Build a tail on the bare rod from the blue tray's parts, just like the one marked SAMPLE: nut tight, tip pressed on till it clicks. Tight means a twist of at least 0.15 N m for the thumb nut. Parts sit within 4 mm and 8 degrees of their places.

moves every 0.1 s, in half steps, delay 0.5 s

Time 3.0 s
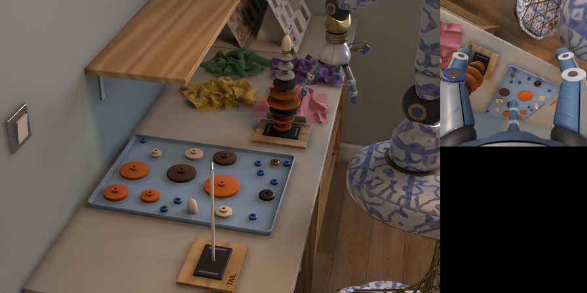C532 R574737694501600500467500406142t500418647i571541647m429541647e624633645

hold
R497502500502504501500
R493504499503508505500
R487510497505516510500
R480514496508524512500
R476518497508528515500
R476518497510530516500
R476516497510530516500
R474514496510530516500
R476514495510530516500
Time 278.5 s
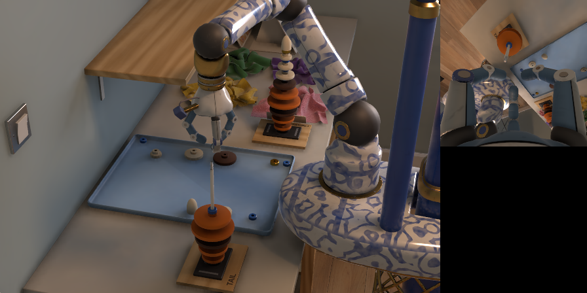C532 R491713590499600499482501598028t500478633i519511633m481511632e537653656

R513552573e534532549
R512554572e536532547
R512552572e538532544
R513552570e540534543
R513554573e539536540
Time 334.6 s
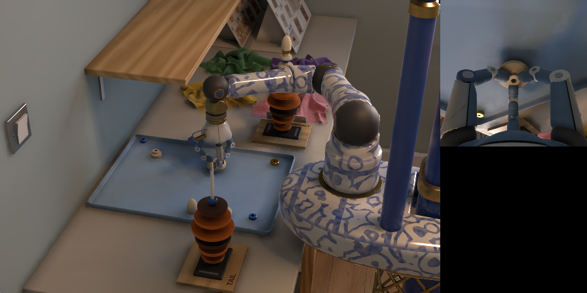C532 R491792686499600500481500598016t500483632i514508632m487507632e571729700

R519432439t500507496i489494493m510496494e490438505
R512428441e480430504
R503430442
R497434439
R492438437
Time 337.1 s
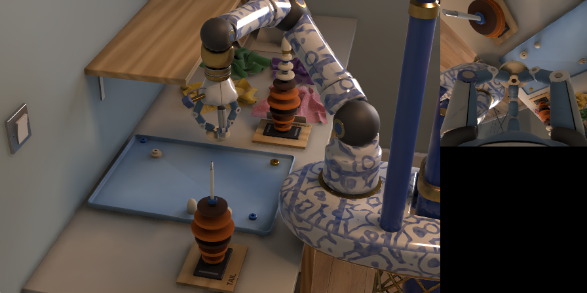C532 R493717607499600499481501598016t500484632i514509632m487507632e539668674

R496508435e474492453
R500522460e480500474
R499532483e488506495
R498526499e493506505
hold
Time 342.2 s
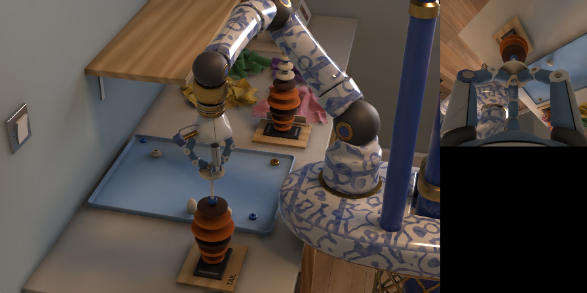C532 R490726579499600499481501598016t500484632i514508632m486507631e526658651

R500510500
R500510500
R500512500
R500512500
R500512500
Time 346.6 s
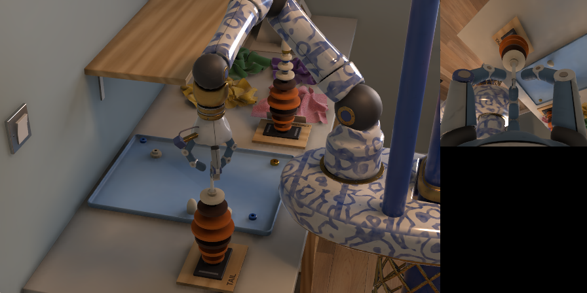C532 R490726579499600499481501598028t500478633i519511633m481511633e524648651

R500482500
R500466503
R501448508e516486506
R505442518e521488513
R512458537e530492526
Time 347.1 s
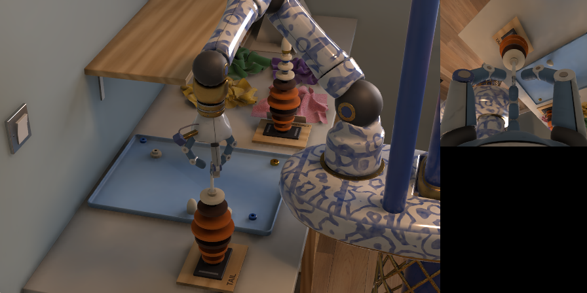C532 R490725579499600499481501598028t500478633i519511633m481511633e524647651

R521480555e538498541
R526502568501500498500e542504553
R529520570e540512554
R527538563e535518552
R523550552e527520542
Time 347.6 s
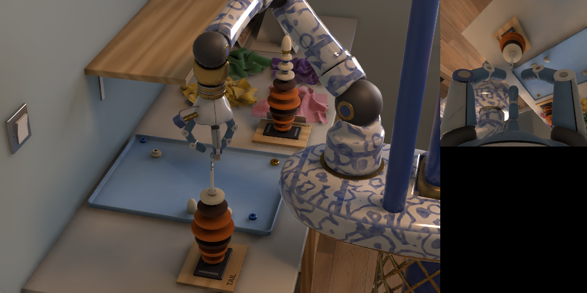C532 R491714583499600499481501598028t500478633i519511633m481511633e530644654

R520562541503500500500e515520532
R519570533e509520526
R521576534e509522526
R522578538e512524529
R521576540e512526529
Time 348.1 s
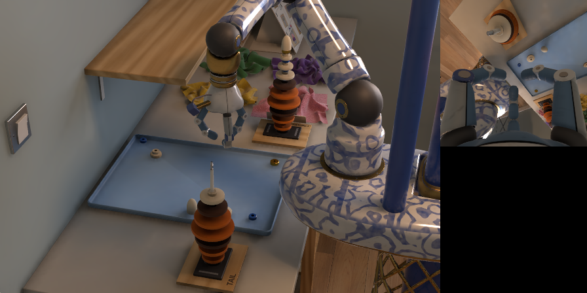C532 R497718599499600499481501598028t500478633i519511633m481511633e538646666

R518572537e510524528
R517574539e510526525
R518576540e510526525
R521574540500500500500e510528525
R524572537e509528524
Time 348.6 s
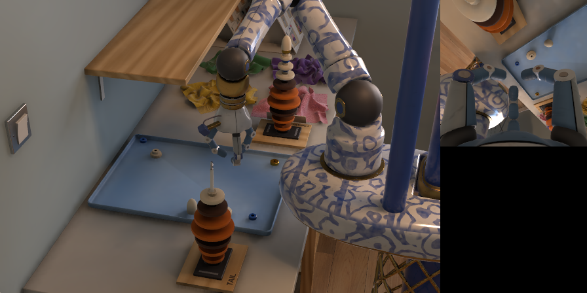C532 R502738608499600500481500598029t500478633i519511633m481511633e542652674

R525574532e503530521
R526576528e495532517
R524580521e485540517
R521582516e480550514
R521582513e477556514
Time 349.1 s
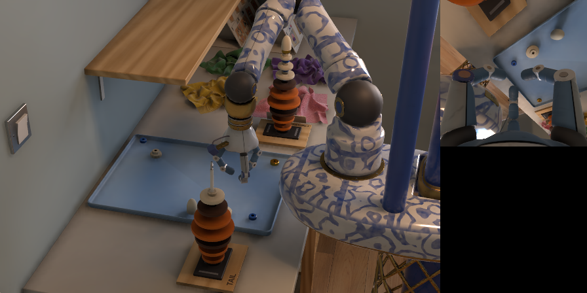C532 R508760620499600499481500598029t500478633i519511633m481511633e544661682

R519578512e478558513
R513564506
R506546502
R503522500
hold
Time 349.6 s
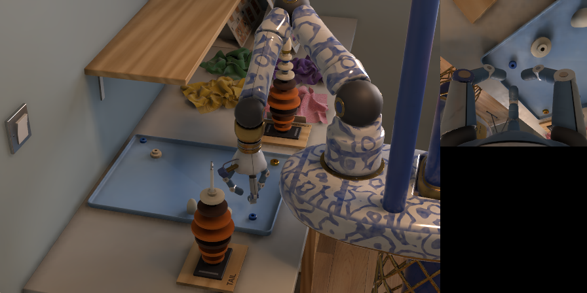C532 R513779625500600499481500598029t500478633i519511633m481511633e542670686

R500500500
hold
hold
R502504501
R503508503
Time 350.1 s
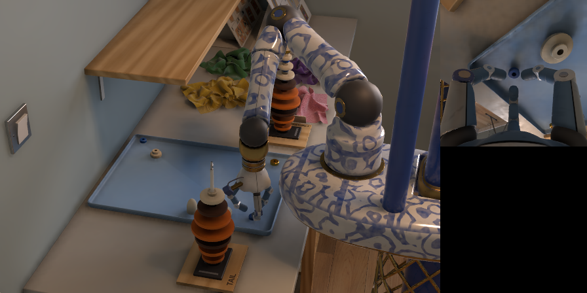C532 R515792626499600500481500598029t500478633i519511633m481511633e537681688

R504510501
R504510501
R503510500
R500510500
R499510502
R500508500
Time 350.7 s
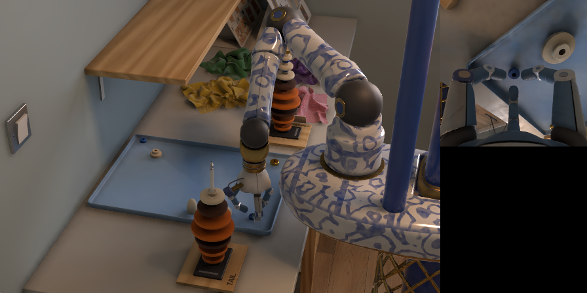C532 R516793626499600500481500598029t500478633i519511633m481511633e537682688

R500506500
R500506500
R500506500
R500506500
R500506500
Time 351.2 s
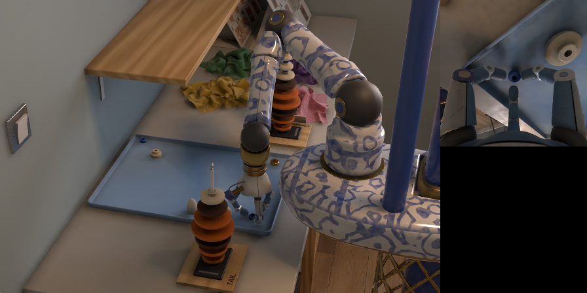C532 R516796626499600500481500598029t500478633i519511633m481511633e536685688

R500508500
R500500500
hold
hold
hold
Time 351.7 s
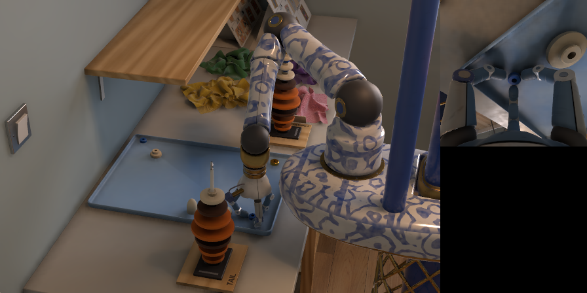C532 R516797626499600500481500598028t500478632i519511632m481511632e536686688

hold
hold
R499498502
hold
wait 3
Rt500505500i496498500m504497500
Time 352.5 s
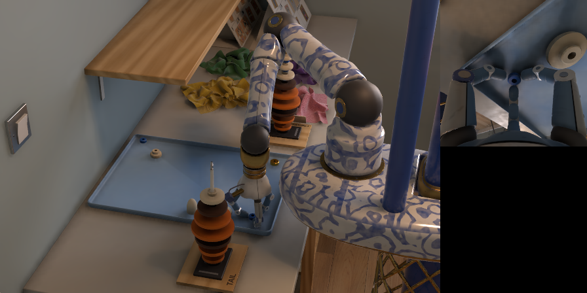C532 R516797626499600500481500598028t500478633i519511632m481511632e536686688

hold
Rt500505500i496497500m504497500
Rt500504500i496497500m505498500
Rt500504500i496497500m505498500
Rt500500499i499499499m501499499
Rt500501497i495498496m504498496
Rt500504496i492496494m507496494
Ri492495494
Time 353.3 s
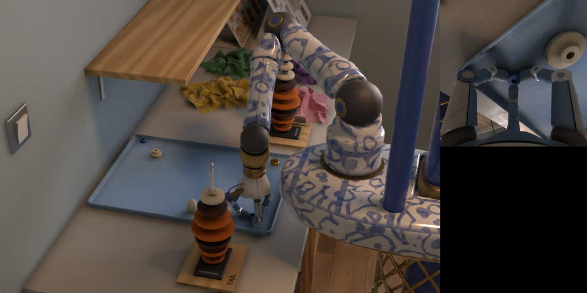C532 R516797626499600500481500598020t500483633i516509633m484509633e536686688

R498500499
Ri493496496
R500500500
hold
hold
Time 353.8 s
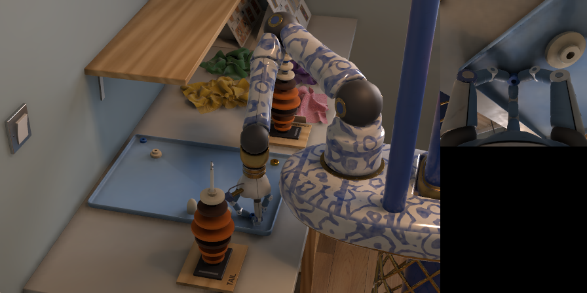C532 R516797626499600500481500598017t500483632i515508632m486508632e536686688

R500500500
R500498500
R500492500
R500484500
R499478502
R496472502
R490468502
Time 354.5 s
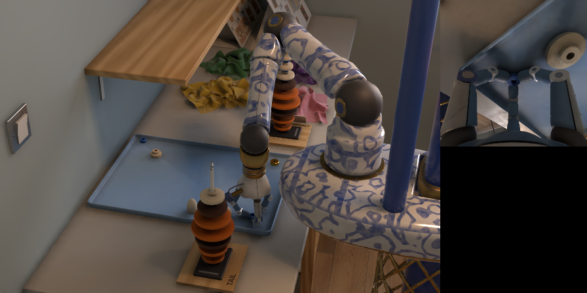C532 R516797626499600500481500598016t500484632i514508632m486507631e536686688

R489474501
R492486501
hold
hold
hold
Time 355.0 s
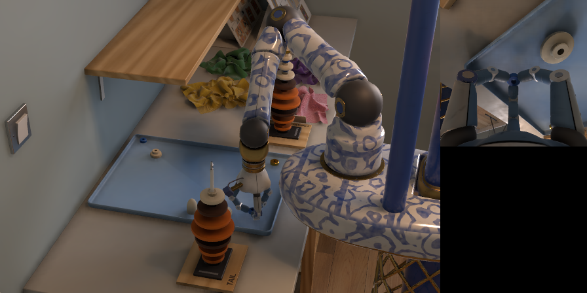C532 R515792626499600500481500598016t500484632i514508632m486507631e537682688

R493488496t500506497i491494494m508495495
R484470491t500506496i490494493
R473448485
R466432481t500507496e505456483
R466422478e509456484
R470420479e513456485
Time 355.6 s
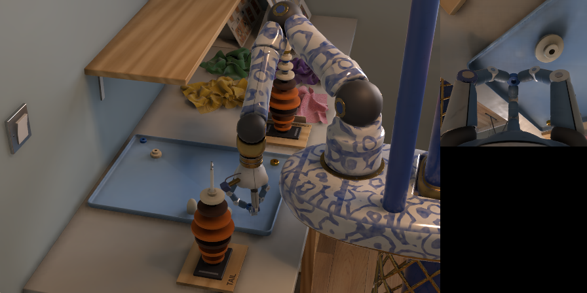C532 R514789627499600500481500598016t500484632i514508632m486507631e538678687

R476418482e518456486
R482416484e521458489
R486414482e521460489
R486416480e516464488
R487420475e510470485
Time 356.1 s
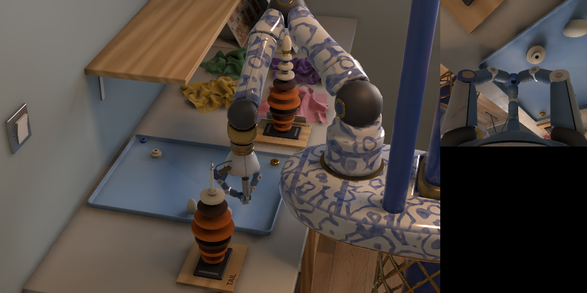C532 R506773622499600500481500598016t500484632i514508632m486507631e539666682

R487422470498500499500e505472483
R485422466e497474479
R483422461e491474474
R482424457e487476470
R483428456e484476467
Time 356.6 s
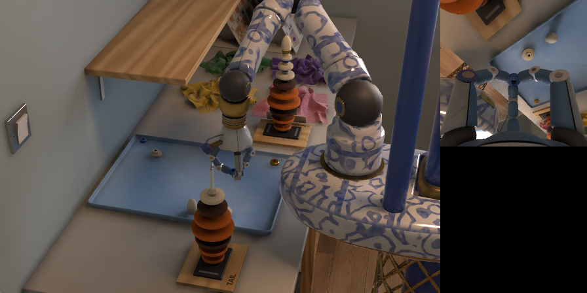C532 R502753618499600500481500598016t500484632i514508632m486507631e543658679

R483428456e482478466
R483428456e482476466
R483436453e479478460
R481446446e473478455
R480458435e465482446
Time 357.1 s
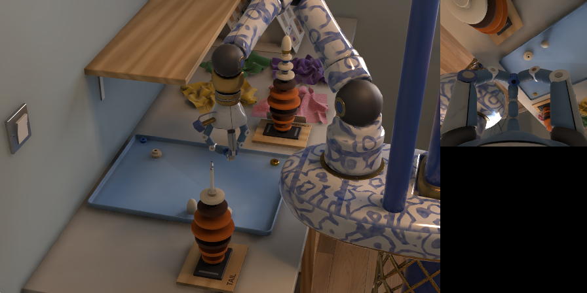C532 R498733609499600499481501598016t500484632i514508632m486507631e543650673

R481472425e461484439
R482488426e462490440
R484502436e464496450
R490518462e475502470
R496528483e485506490
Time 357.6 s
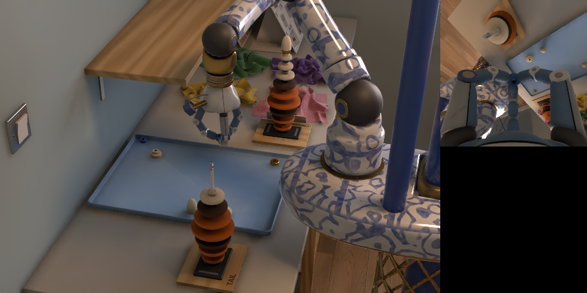C532 R494716596499600499481501598016t500484632i514508632m486507631e538644663

R500520497e494506500
Re499502502
R500500500
hold
Rm510496494
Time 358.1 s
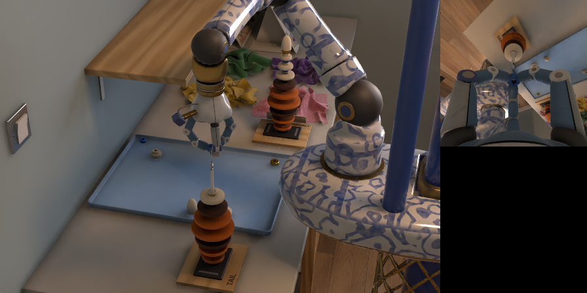C532 R490714579500600500481500598016t500484632i514508632m486507631e528642649

R502500501
R503500503
R500502503
R500504503
R500506500
R500506500
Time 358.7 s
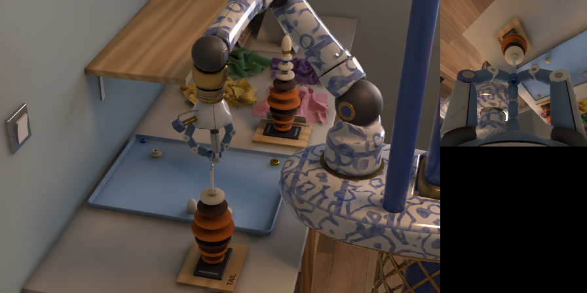C532 R490716579499600499481501598016t500484632i514508632m486507631e527643649

R500508500
R500510500
R500512500
R500512500
R500510500
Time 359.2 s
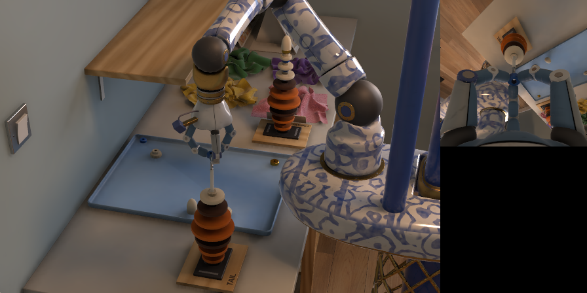C532 R490717579499600499481501598016t500484632i515508632m486507631e528643650

R500510500
R500512500
R500512500
R502512501
R502510501
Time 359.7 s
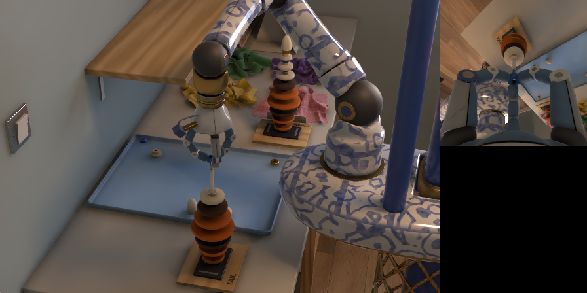C532 R490720579499600499481501598016t500484632i515508632m486507631e527643650

R500510500
R500510500
R500512500
R500512500
R500512500
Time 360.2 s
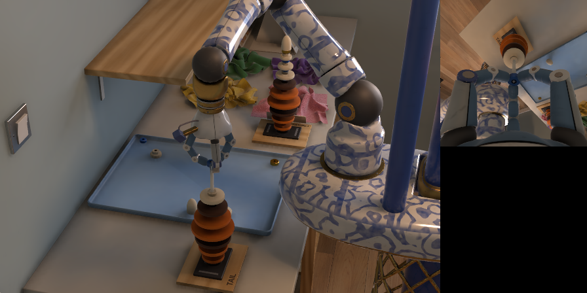C532 R490723579499600499481501598016t500484632i515508632m486507631e526644649

R500512500
R500510500
R500510500
R500510500
R500512500
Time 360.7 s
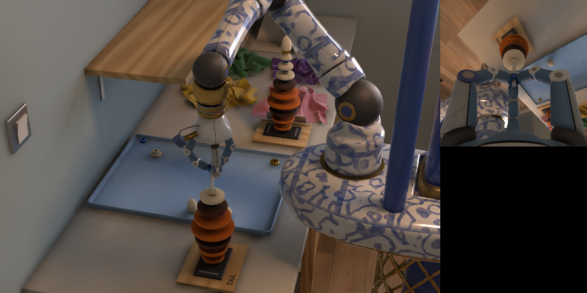C532 R490726579499600499481501598016t500484632i515508632m486507631e526644649

R500512500
R500512500
R500510500
R502510501
R502512501
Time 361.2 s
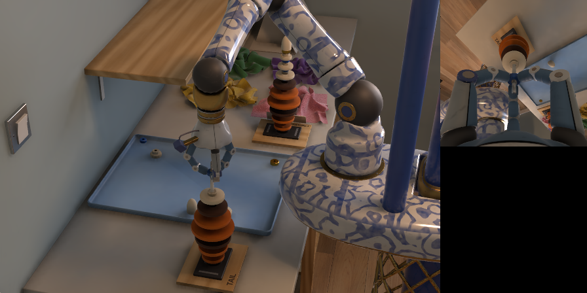C532 R490730579499600499481501598016t500484632i515508632m487507631e525645649

R500512500
R500512500
R500510500
R500510500
R500512500
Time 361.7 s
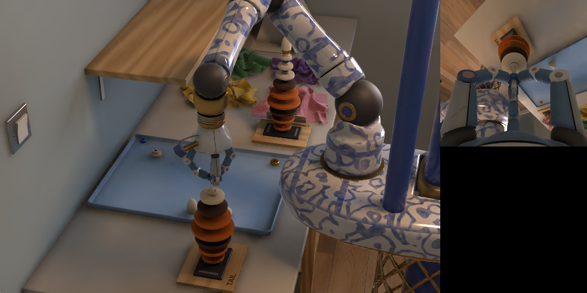C532 R490732579499600499481501598016t500484632i515508632m487507631e524645649

R500512500
R500510500
R500510500
R500512500
hold
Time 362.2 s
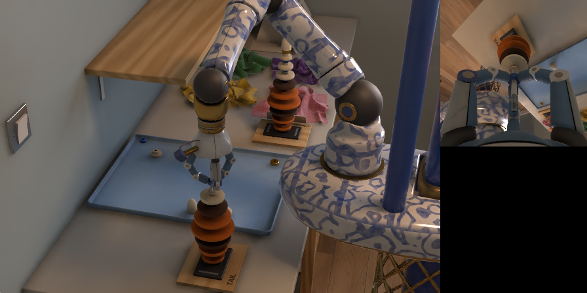C532 R490735579499600499481501598016t500484632i515508632m487507631e523646648

hold
hold
Rt500503498i495497497m505498497
Rt500501500i499500500m501500500
Rt500499500i501500500m499500500
